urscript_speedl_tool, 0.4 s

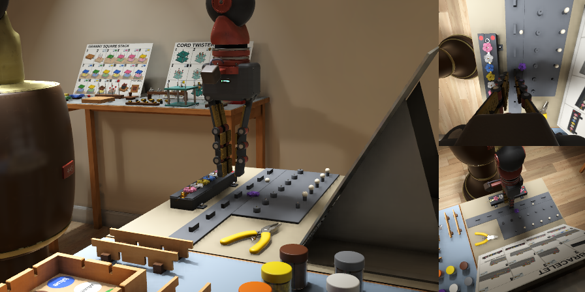R 18 222 890, -1 100 0, 92 1 -39, 15. Camera 287, 0 21 98, 100 2 0

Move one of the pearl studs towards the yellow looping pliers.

speedl(in_tool([0.151, 0.176, -0.004, 0.00, 0.00, -0.24]), a=5)
rq_move(226)
